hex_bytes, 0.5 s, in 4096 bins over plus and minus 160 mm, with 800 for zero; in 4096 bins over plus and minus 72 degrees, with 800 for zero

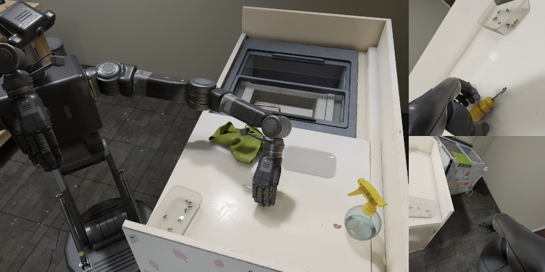R -410 597 588, 0 100 0, 45 0 -89, 96, tips 15 -12 123, 21 106 124, 4 106 125, -13 107 122, -28 104 102. L 143 903 639, 16 98 -10, 50 0 87, 47, tips 15 -15 125, 21 -78 125, 4 -78 125, -13 -78 121, -27 -80 109. Camera 919, -4 70 71, 100 5 0

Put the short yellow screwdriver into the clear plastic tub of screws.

800800800800800800000800800800800800800800800800800800800800800800800800800800800800A827FF7898007F985E7FD80085280180085F8017FE84E800
